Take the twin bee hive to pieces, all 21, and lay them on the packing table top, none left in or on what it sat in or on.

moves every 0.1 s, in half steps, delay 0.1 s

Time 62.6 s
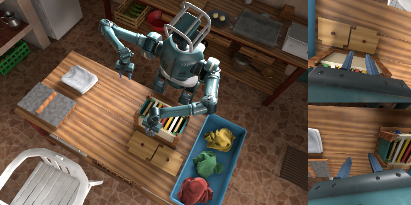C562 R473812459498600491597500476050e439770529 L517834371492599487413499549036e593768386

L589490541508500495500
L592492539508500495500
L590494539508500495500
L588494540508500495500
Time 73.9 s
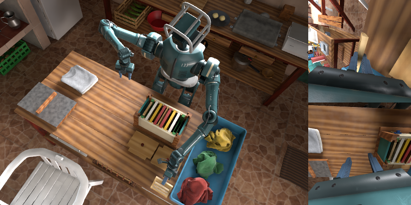C562 R473812459498600491597500476050e439770529 L538870299467577445538564567013e604801382

L500500500
hold
hold
L500504500
L499506497500498500500
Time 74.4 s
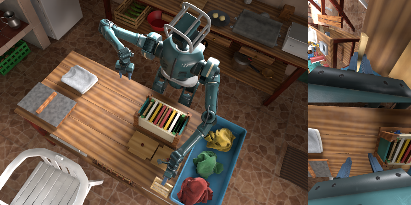C562 R473812459498600491597500476050e439770529 L538871299467577445538564567013e603802382

L499508497
L500508500
L499510502
L500508500
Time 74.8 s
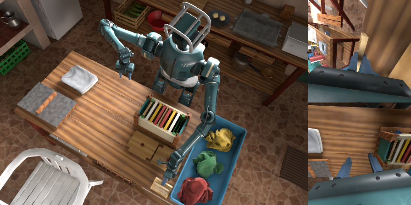C562 R473812459498600491597500476050e439770529 L538873299468577445538564567013e602804382

L500506500500498500500
L500500500500500500500
hold
hold
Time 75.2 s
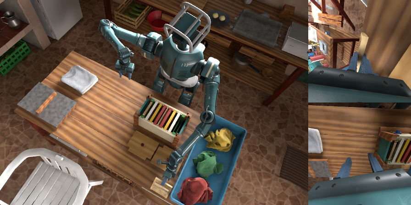C562 R473812459498600491597500476050e439770529 L538873299468576444537565566013e602804383

hold
hold
hold
L500500500500500500539
hold
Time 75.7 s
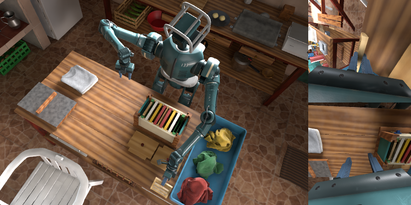C562 R473812459498600491597500476050e439770529 L538873299468576444538564567013e602804382

hold
hold
hold
hold
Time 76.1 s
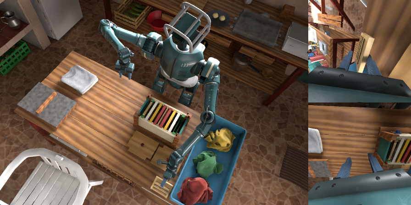C562 R473812459498600491597500476050e439770529 L538873299468576444538564567047e602804382

hold
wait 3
L502506505
L503512510
L506520513502500501500
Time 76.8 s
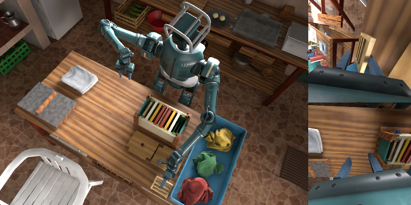C562 R473812459498600491597500476050e439770529 L538874300468576444538564567052e602804382

L508524514
L508526512
L507526509
L505524508
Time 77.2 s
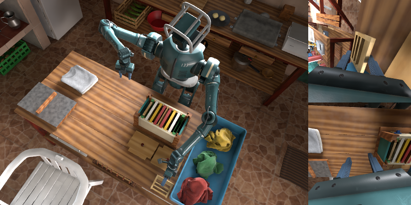C562 R473812459498600491597500476050e439770529 L539879302468577445537564567052e604805382

L504522506
L502518505
L500514504
hold
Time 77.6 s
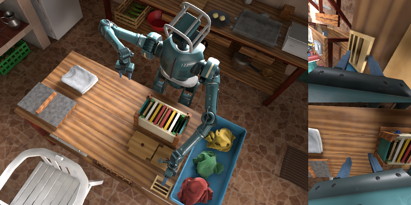C562 R473812459498600491597500476050e439770529 L540883303468577445537564567052e604807383

L500502500
hold
hold
R507504494500502500500 L508480514
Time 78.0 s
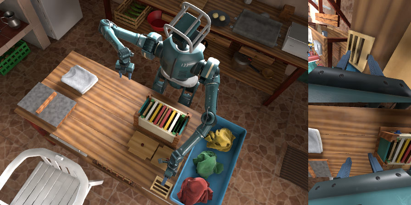C562 R473812459498600491597500476050e439770529 L540884303468577445537564567052e604808383

R513506488500502500503 L515458527
R516508485502504501500 L525436531
R519508484503504499493 L528424532
R522510481501504498500 L529412530
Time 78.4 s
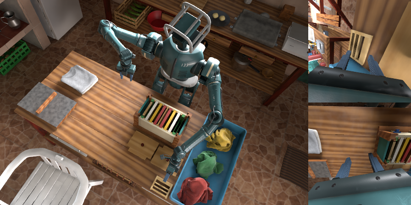C562 R475813456498600492597500474053e439768526 L544874308468577445537564567052e613800381

R523512479500504500491 L527408530
R526512476500506500500 L528406528
R527514474503506499500 L528408528e553446512
R529514475503506499500 L527408530502498501500
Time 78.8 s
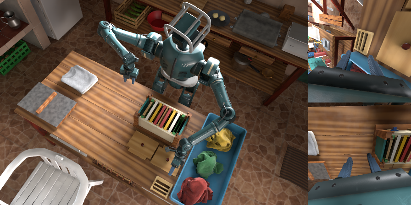C562 R481816452498600493596500470044e440764519 L550855315468577444537564567052e626789382

R528514477503506499496e509476459 L528412532504494501500
R529512475501506498500 L535418537508486501500
R530512473500506500500 L541428539510480502503
R530514473500506500500 L539450538514474503500
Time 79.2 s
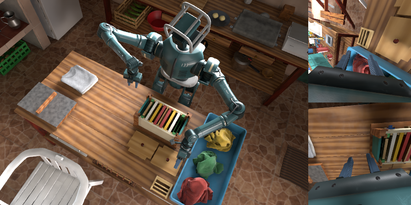C562 R486819446499600495594500466040e441760509 L556838322470578445532562571052e637780385

R530512471501506498496 L534470534516470504496
R528514472503506499500 L531482536518466505500
R528516472503506499500 L531486536518466505497
R527516474501506498500 L530488533518468505500
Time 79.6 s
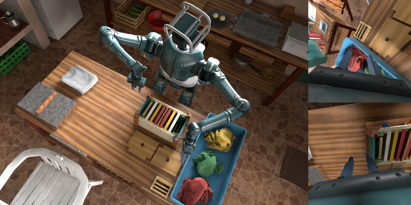C562 R492822441499600496593500462036e444757499 L564832329480583448513555583047e642777388

R529514475501506498496e518488460 L528488532516468504500
R529512475500506500500 L528488532516470504500
R529512475500506500500 L530490533516470504500
R527514474503506499500 L530488533516470504500
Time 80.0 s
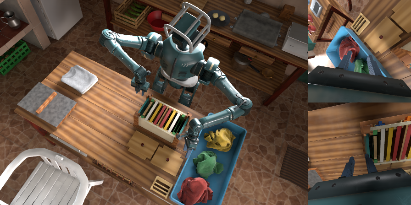C562 R499825435499600497591500458032e447755490 L570829336488588455492545589047e645775389

R525514473503506499496 L528488532516468504497
R527516474501506498500 L528488534516468504500
R526518476500506500500 L528488534516470504496
R524522477 L525486535516470504500e512488509
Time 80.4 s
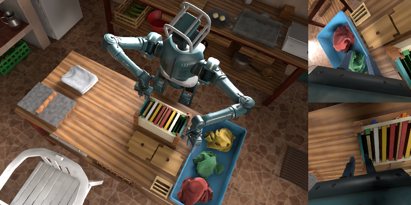C562 R504828430500600499589500454028e451755481 L576827343495593463470534589042e648774391

R521526478500504500497 L526486538516468504500
R518530481501504498500 L526488538516468504500
R516534485 L528488534516468504500
R514534486 L526488533518468505500
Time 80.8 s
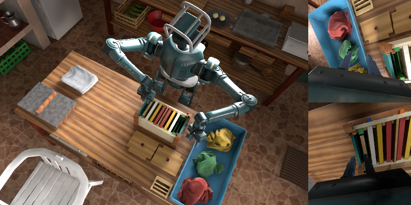C562 R508834425500600500587500452025e454757474 L582824351499596472450523583042e651773393

R511532489e512508479 L525488535518470505496
R507532492 L525488535516470504500
R507530494500500500503 L525486535516470504500
R505528493 L523486535516470504500
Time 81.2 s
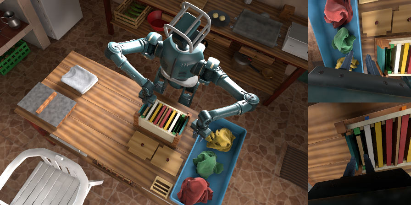C562 R511841423500600500587500452028e457760468 L588821359501599485430511570038e656773396

R505524493500500500495 L522486536516468504500
R504522495 L521488534514470503500
R504518495 L521490529514476503500
R504516495 L515492523512482502503
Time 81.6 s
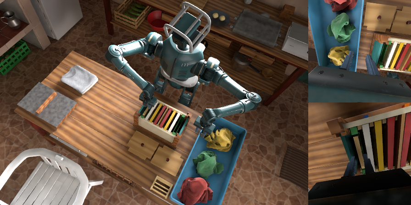C562 R511845422500600500587500452023e458762466 L592819366500600494417503556038e659774398

R503516497 L511492517508486501500
L505496508504492500497
L503498503
R501500498500500500503
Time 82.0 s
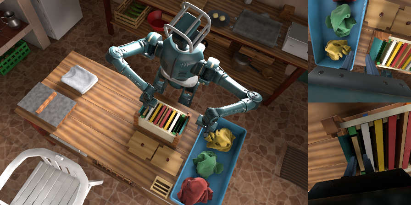C562 R512848421500600500587500451023e458764465 L594817369500600499413500549036e661775399

hold
R500500500
R500498500500500500496
hold
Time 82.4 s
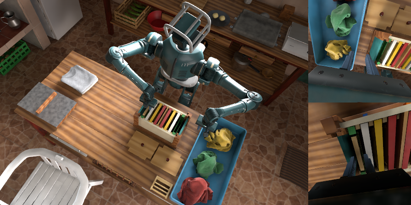C562 R512848421500600500587500452026e458764464 L594817369500600499413500549036e661775399

R500500500
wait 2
R500502500
R497506501
R497510501
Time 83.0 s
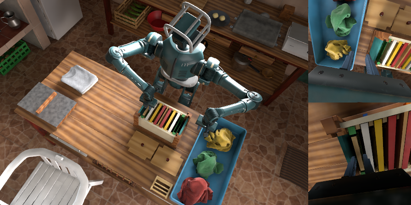C562 R512848421500600500587500452022e458764464 L594817369500600499413500549036e661775399

R497512501
R500512500498500499500
R500512500
R500512500
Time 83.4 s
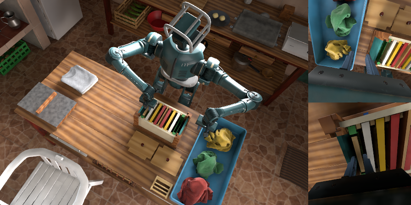C562 R512850421500600499587500451022e458765464 L594817369500600499413500549036e661775399

R500512500
R500512500
R498512499
R498512499
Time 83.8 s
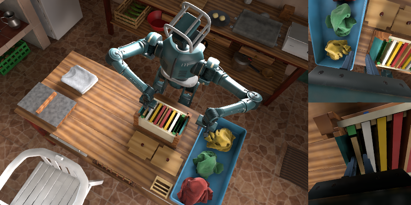C562 R512853421500600499587499451022e458766464 L594817369500600499413500549036e661775399

R500508500
hold
hold
R500500500500500500478
hold
